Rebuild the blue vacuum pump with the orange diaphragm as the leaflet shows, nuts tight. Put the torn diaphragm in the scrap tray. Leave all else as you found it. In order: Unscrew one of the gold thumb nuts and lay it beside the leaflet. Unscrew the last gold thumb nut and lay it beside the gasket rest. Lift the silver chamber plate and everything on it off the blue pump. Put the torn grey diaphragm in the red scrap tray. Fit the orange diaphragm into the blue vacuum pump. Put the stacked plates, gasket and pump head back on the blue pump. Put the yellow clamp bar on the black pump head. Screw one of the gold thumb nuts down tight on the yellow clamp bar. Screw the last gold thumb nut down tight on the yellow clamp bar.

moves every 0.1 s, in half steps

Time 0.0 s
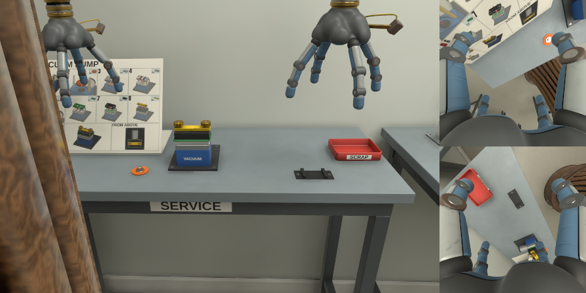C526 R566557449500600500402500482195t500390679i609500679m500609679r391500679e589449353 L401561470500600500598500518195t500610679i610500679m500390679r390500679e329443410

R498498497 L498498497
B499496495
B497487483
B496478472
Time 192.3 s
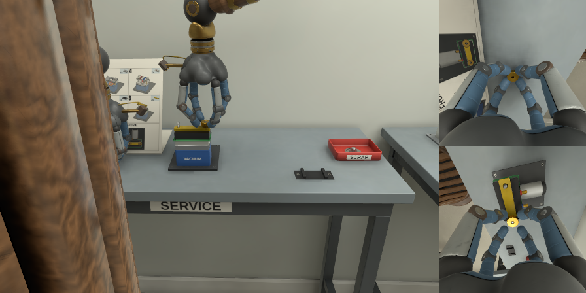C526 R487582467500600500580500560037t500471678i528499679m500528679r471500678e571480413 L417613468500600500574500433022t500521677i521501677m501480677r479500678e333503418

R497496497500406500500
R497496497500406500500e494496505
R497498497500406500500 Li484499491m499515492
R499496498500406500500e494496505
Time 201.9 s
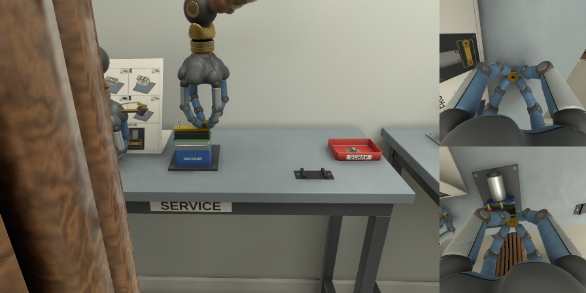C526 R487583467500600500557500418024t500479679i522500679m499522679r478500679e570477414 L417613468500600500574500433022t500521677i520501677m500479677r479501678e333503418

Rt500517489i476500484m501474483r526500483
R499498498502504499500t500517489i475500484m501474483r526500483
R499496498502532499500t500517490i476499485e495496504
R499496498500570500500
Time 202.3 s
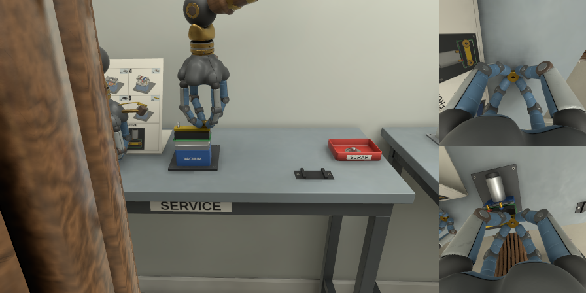C526 R487583467500600500548500412021t500480677i520500677m500521678r480500678e569476414 L417613468500600500574500433022t500521677i520501677m500479677r479501678e333503418

R499496498500590500500i476500485e494504505
R499496498500594500500
R499496498502594499500e494502505
R499496498502594499500
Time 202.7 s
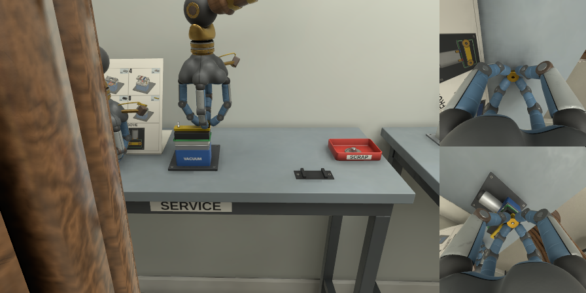C526 R487583467500600500480500402021t500480677i520499677m500521678r480500678e570477414 L417613468500600500574500433022t500521677i520501677m500479677r479501678e333503418

R499496498500594500500e494504505
R499496498500594500500
R499496498502592499500
R497496497502592499500e495504504
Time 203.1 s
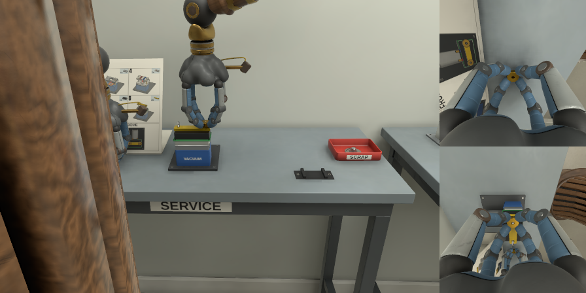C526 R487583467500600500421500439021t500480677i521499677m501521678r480501677e570478414 L417613468500600500574500433022t500521677i520501677m500479677r479501678e333503418

R497496497500594500500
R499496498500594500500e495504504
R499496498500592500500 Lt500488493i485501492m499514493r517499491
R497496497502592499500m498475484e498506504
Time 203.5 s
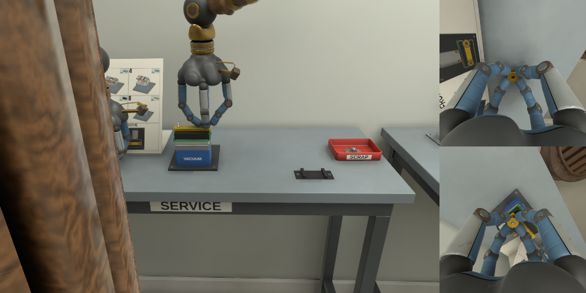C526 R487583467500600500400500506021t500480677i521499677m501520678r480501677e570478414 L417613468500600500574500433022t500521677i520501677m500479677r479501678e333504418

R497496497502594499500
R499496498501594502500e498506501
R499496498501594502500
R499496498500594500500e497504503
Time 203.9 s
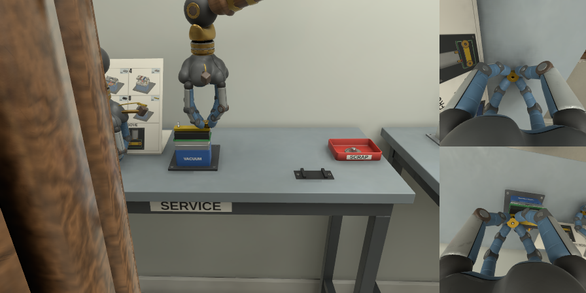C526 R487583467500600500429500570021t500479678i521499677m500520678r480500677e570479413 L417613468500600500574500433022t500521676i520501677m500479678r479500678e333503418

R499496498500594500500
R497496497502592499500
R497496497502592499500i476501485r525499485e494504505
R499496498500594500500
